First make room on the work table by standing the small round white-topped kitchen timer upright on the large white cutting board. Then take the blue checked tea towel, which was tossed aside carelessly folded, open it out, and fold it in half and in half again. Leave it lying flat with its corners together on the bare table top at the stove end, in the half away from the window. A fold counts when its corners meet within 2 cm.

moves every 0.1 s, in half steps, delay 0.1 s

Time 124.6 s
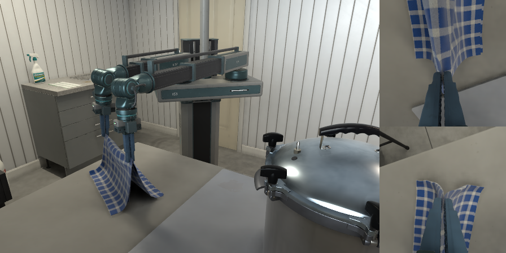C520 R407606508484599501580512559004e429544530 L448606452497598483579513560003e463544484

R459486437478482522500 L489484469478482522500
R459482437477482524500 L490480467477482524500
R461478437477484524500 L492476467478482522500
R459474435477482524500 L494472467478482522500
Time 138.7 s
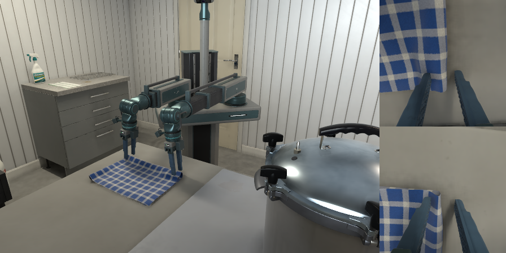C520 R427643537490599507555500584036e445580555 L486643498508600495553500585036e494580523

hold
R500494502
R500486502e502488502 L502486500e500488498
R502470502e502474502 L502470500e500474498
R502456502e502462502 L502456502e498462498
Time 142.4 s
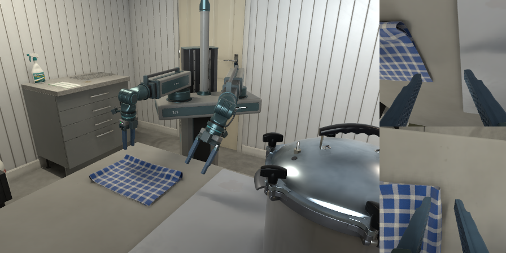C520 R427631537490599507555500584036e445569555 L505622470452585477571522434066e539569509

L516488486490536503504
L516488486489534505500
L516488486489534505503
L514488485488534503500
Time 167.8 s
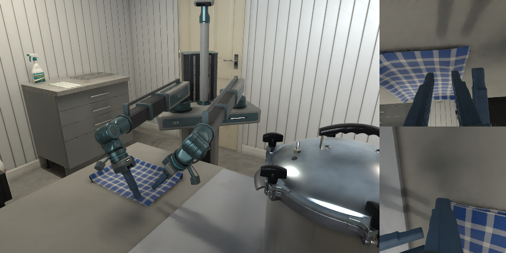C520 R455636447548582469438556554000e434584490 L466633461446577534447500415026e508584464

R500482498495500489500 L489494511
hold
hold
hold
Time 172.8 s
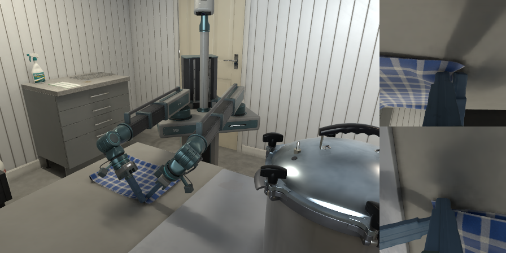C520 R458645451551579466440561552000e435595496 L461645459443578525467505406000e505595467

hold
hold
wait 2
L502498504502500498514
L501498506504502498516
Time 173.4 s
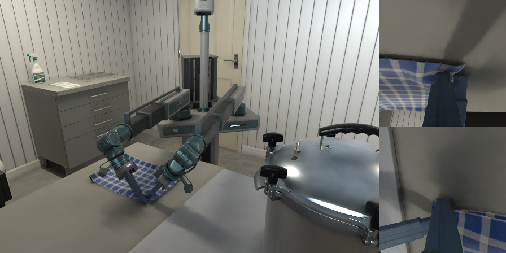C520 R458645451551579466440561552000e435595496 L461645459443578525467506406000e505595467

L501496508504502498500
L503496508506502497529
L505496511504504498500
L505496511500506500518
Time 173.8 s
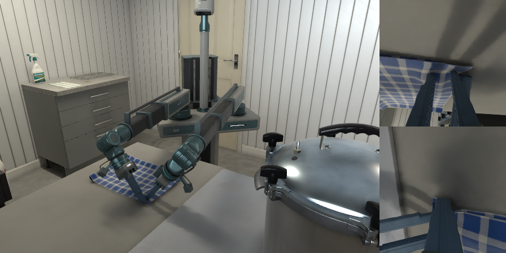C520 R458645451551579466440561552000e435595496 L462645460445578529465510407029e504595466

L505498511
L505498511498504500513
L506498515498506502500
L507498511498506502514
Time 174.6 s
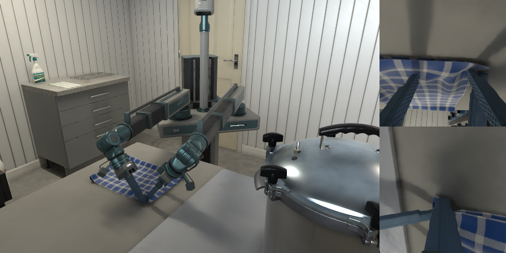C520 R458645451551579466440561552000e435595496 L465644466445578530458505409078e507595471

L507498513
L505498511500502500500
L503498508
hold
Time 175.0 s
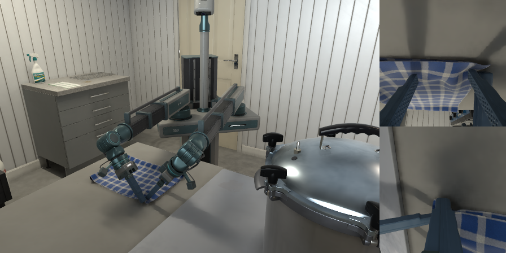C520 R458645451551579466440561552000e435595496 L465645467445578530457504410078e508595472

hold
hold
R502492502 L502492504
R502480502e500482498 L502480504e498482498
R502462502e498468498 L502462502e498468496
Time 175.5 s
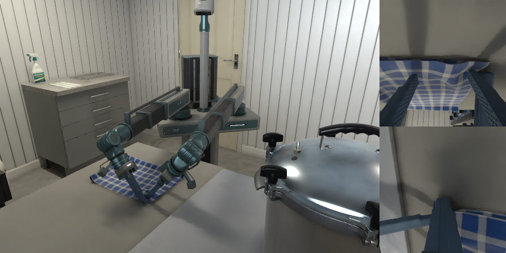C520 R458643451551579466440561552000e435594497 L465642467445578530457505410078e508594473

R500448502e496458500 L500448502e500458496
R500442502e496456500 L502442502e502456496
R502446502e498458500 L502446502e502458496
R502454500e502458496 L502454502e498458500
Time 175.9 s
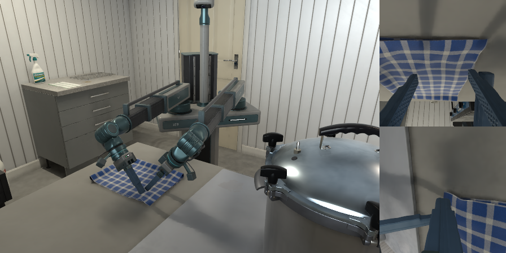C520 R458634452552579466441562552000e434584497 L466633467444577531457505410078e508584472

R502468500e503468494 L500468502e494468501
hold
L502498502
hold
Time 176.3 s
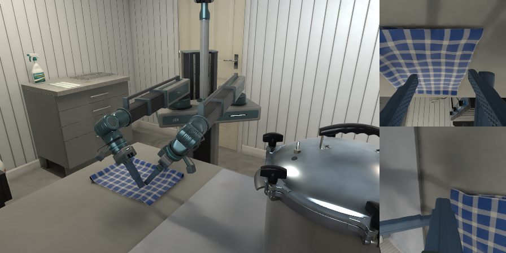C520 R458630451551579466440561552000e435580496 L465629467445578531457505410078e508580472

hold
hold
R500504502503500506506 L509496495
R500516502509498513507 L517496488498498502500
R500524502514496520500 L528494479498496502500
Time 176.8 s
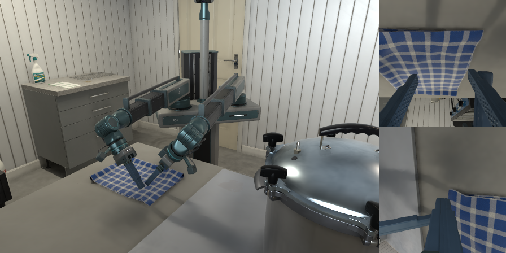C520 R458632451547583469437556554000e437580495 L467629466445578530457504410078e509580471

R498530504519498524509 L535494472498494502500
R496530504521498526500 L538494468498492502500
R496526504519496528500 L540494468498492502500
R496520502519496528500 L539494470498494502500
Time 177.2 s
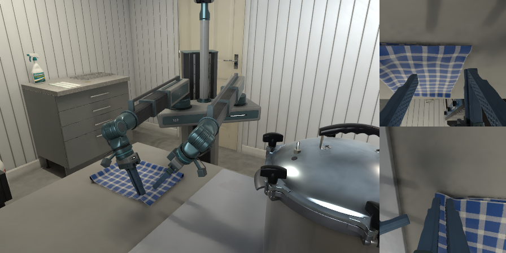C520 R457639452530594483427534559008e444580487 L475629459442577526462503407078e518580467

R496516504521496528504 L540494468498494502500
R496512504521496528500 L538494468498494502500
R498506504519496528500 L537494470498494502500
R498500504516498522500 L531494477498496502500
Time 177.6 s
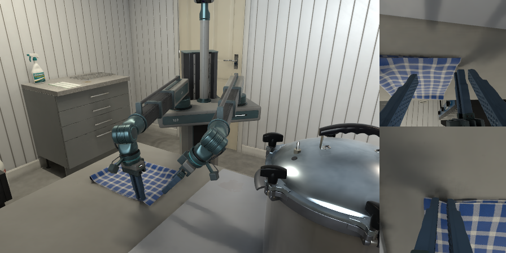C520 R456643452508600501420506560012e454580478 L484629450440577522467501406078e526580462

R498496502510498515500 L522494486498496502500
L511494493
R502496502502500502500
hold
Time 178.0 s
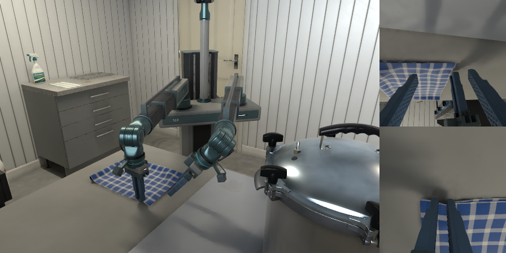C520 R456643452503600504420500560012e457580474 L486629449439576520468500405078e529580461

hold
R495494493502502496517 L501498524498504498492
R490494485507504493534 L503502551498508496483
R485492474511506489500 L503506579497512494500
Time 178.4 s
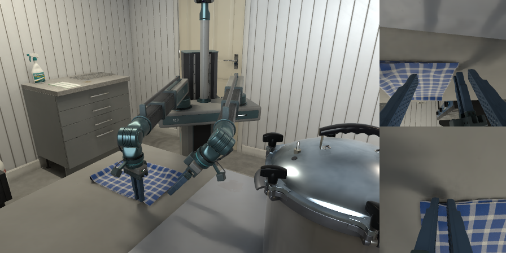C520 R454643450506600507421500561012e455580471 L486629454441578522465500406078e528580466

R479488468515508488540 L505508599497514492473
R476486463518510486539 L504508607497516490500
R478484463518510484540 L504510607495518489484
R478482463516510484527 L504510607495518491500
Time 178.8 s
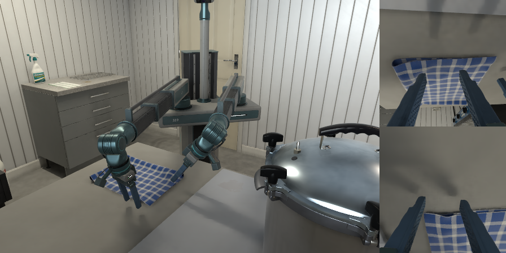C520 R449641442517597519425500566067e444580455 L487632477449582526454500411042e525580485

R478482463516510486500 L505508603497516492500
R483482470513508489500 L505506583497512492500
R488486481509506493500 L504502559496510496500
R495490493504504496500 L500498532
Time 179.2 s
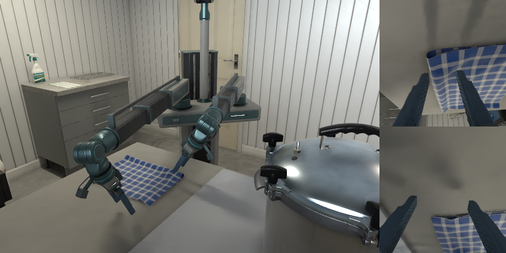C520 R445638435527592527430500571080e434580443 L488634496457586528445500416042e522580502

R500494500
hold
hold
L502498502
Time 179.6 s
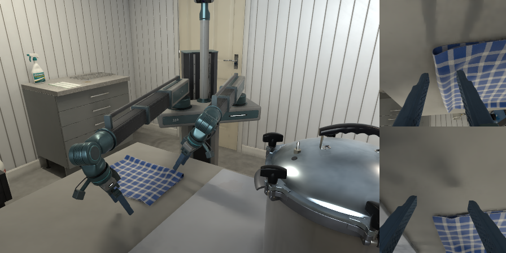C520 R445638435528592527430500571080e434580443 L488634496457586528445500416042e522580503

R500502502e498508498 L502504502e500508498
R500512502e498518498 L502514502e500518498
R502514500e498520498 L502516502e500520498
hold
R502496502 L502498502
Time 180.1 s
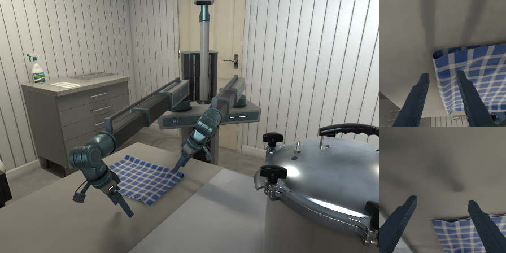C520 R445641435528592527430500571080e434583442 L488637496457586528445500416042e522583503

hold
hold
hold
L502512504493500487500
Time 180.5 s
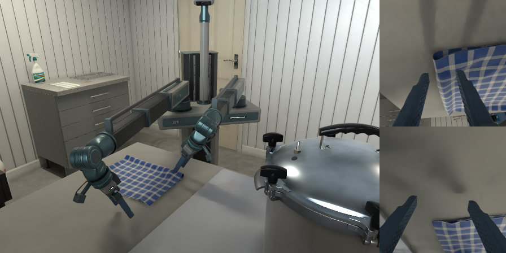C520 R445641435528592527430500571080e434583443 L488637496457586528445500416042e522583503

L503526506485500474500
L503528506481500472500
L503522506483500474500
L504510504490500485500
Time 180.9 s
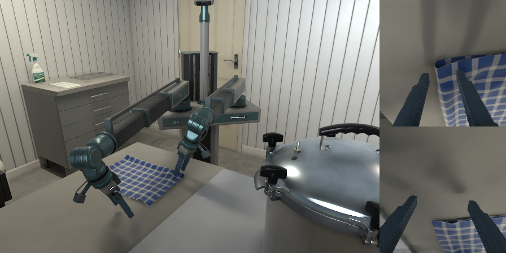C520 R445641435528592527430500571080e434583443 L488643497475595517445501416042e513583510

hold
hold
hold
L500498502500500500486
hold
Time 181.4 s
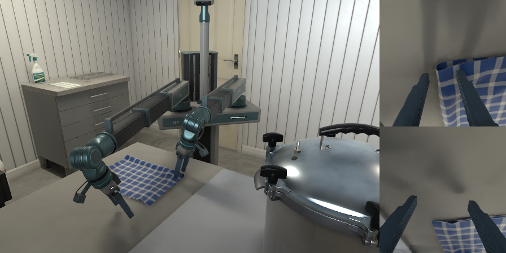C520 R445641435528592527430500571080e434583443 L488644497477596516445500416042e512583511

hold
hold
hold
hold
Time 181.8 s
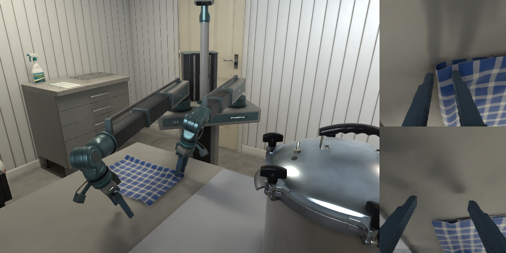C520 R445641435528592527430500571080e434583443 L488644497477596516445500416028e512583511

L502498502500500500486
hold
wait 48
L504496502500500500493
L504496500500500500493
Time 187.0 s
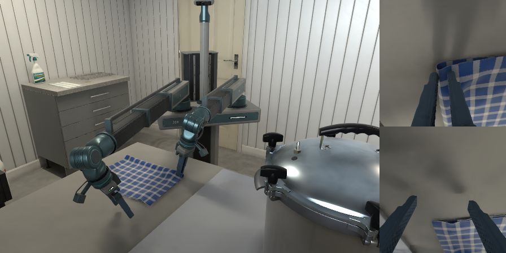C520 R445641435528592527430500571080e434583443 L489644497477596516445501416014e512583511

L502498500500500500493
L502498502500500500495
hold
hold
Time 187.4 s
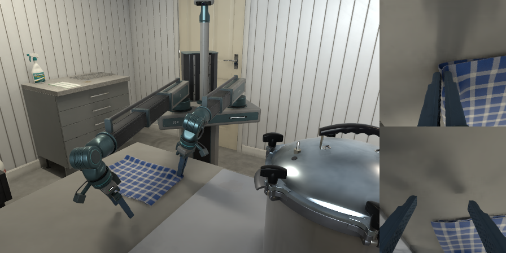C520 R445641435528592527430500571080e434583443 L489644497477596516445501416005e512583511

hold
L500496500500500502490
hold
L502498502500500500500
hold
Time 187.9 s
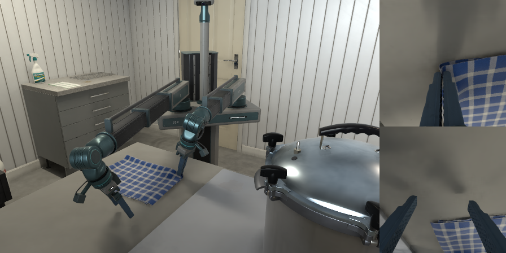C520 R445641435528592527430500571080e434583443 L489644497477596516445501416002e513583510

hold
hold
R508498515498496502478
R517500530496492504460 L502496504
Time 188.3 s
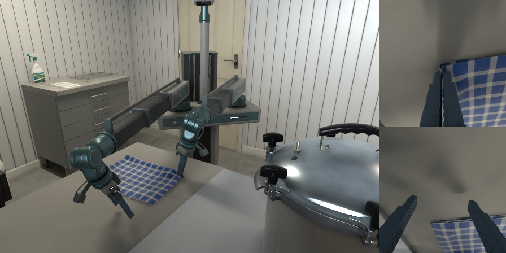C520 R446642436527592527429500570080e435583444 L489644497477596516445501416002e513583511

R525502543493490507460 L504496504
R531504550491488509460 L503496506498500502500
R533504552491488509460 L503496506
R533504552491488509466 L503496506
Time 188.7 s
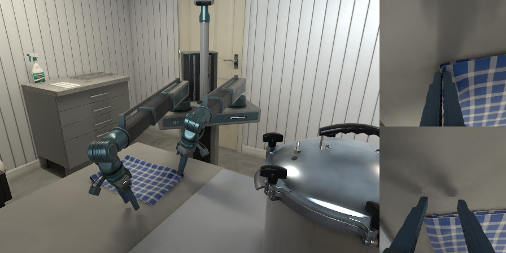C520 R452643446519595524423500564031e445583456 L489644498476596515445500416002e513583512

R525502543493490507500 L504496504
R521500532495492506500 L504496504
R512498517
hold
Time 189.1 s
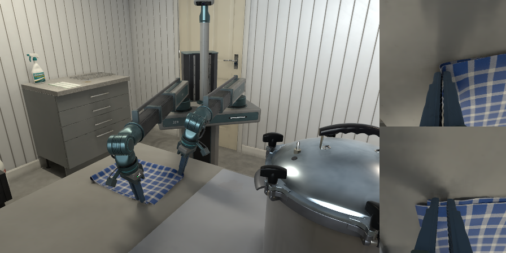C520 R456644453513597521420498559012e452583465 L490643498476596515445500416002e514583512

hold
R500500502491500505500
R502506502483500510500
R502506502476500516500
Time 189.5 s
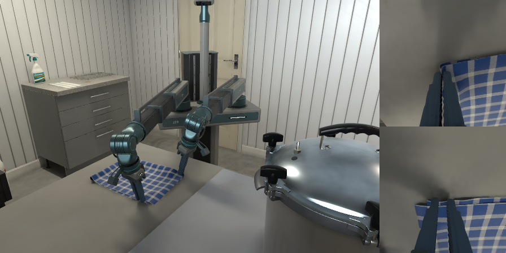C520 R456645453508599512420499560012e454583469 L490644498476596515445500416002e514583512

R502504502474500517500
R502500502476500516500
R502496500481500512500
R500496500489498507500
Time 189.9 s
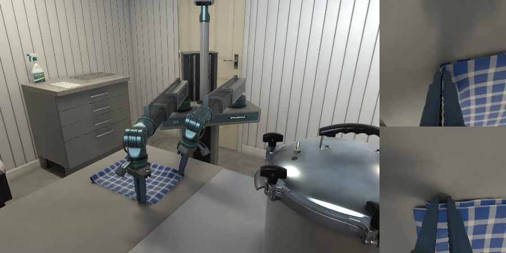C520 R456646453499600497420500560012e460583480 L490643498476596515445500416002e514583512

hold
R502496502
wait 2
R502498502 L502500502
R502500502
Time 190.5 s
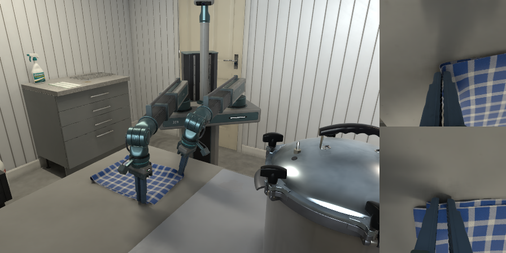C520 R456646453497600496419500559012e461583481 L490644498476596515445500416002e514583512

L500500502
hold
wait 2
R504498500
R508498501
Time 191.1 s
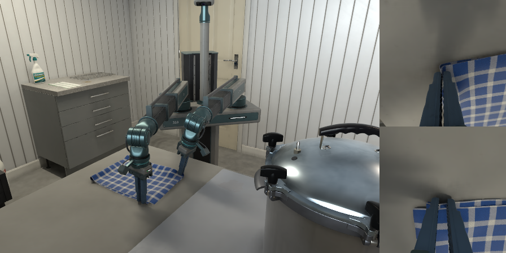C520 R456646453497600496419500559012e461584480 L490644498476596515445500416002e514584512

R510498499
R510498499
hold
hold
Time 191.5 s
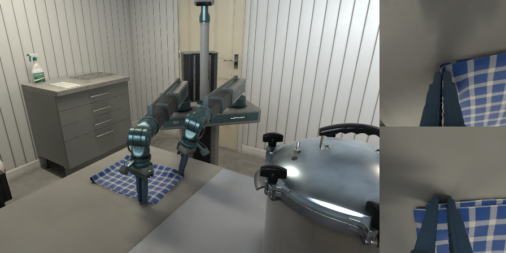C520 R457646453497600496419500559012e462584480 L490644498476596515445500416002e514584512

R504498500
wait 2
R504498500505502494500
R504498500511502489500
R502496500518502486500
